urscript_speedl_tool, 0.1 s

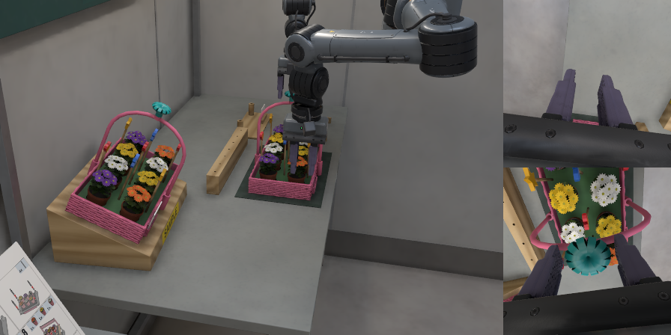R 144 555 1689, 0 100 0, 98 0 -21, 65. L 133 552 1150, 0 100 0, -98 0 21, 30. Base. Camera 834, 1 43 90, 100 -3 0

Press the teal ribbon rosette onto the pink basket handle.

speedl(in_tool([0.000, 0.000, 0.000, 0.00, 0.00, 0.00]), a=5) # right
rq_move(79) # right
speedl(in_tool([0.000, 0.000, 0.000, 0.00, 0.00, 0.00]), a=5) # left
rq_move(173) # left
set_base([0.000, 0.000, 0.00])
